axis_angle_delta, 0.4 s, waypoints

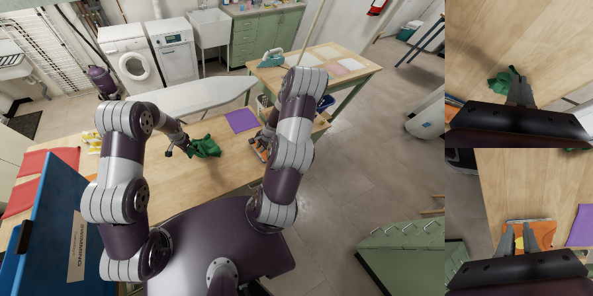R 383 -358 953, 9 1 -100, 95 29 9, 20. L 481 39 971, 10 -9 -99, 76 65 2, 3. Base. Camera 11 -23 1643, 53 -16 -83, -29 -96 0

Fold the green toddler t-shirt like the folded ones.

right position: 0.0 0.0 0.0; rotation: -0.96 -0.26 -0.06 0.1
left position: -1.2 5.0 4.3; rotation: -0.15 -0.25 -0.96 8.6; gripper: 0.2
